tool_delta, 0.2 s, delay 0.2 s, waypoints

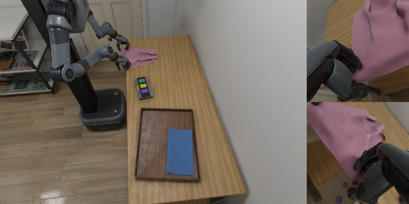R -241 935 1001, -6 100 -3, 86 6 50, 39, tips 17 19 123, 26 75 124, 6 75 124, -13 40 67. L -261 935 1229, -6 100 -2, -95 -6 -31, 39, tips 17 -19 124, 26 -73 124, 6 -74 124, -13 -40 67. Base. Camera 953, -1 81 59, 100 1 0

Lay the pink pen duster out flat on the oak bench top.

R500500499500500501501t500499500i500500500m500501500r500500500 L500501501499500500500t500500500i500499501m500499501r500501500
